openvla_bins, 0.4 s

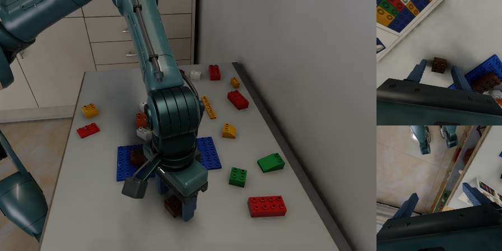R -393 61 190, -2 75 66, 73 -44 52, 110. L -24 138 494, -2 75 66, -65 -51 56, 62. Base. Camera 463, 2 -75 -66

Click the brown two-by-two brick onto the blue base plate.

128 128 128 128 128 128 255 128 130 129 128 128 128 145 128 128 128
